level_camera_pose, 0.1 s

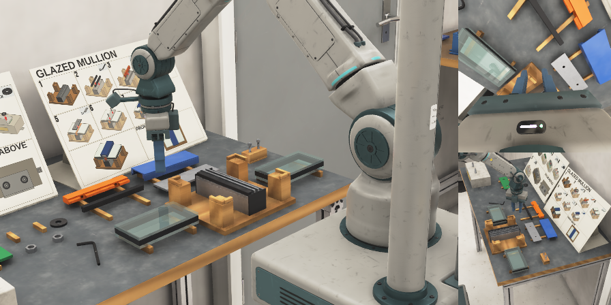R -166 607 1498, 0 100 0, -11 0 99, 30. Base. Camera 1558, -1 36 93, 100 3 0
R459652625500600500489500599030 B500500500

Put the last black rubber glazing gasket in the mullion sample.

R445652627500600500456500590030
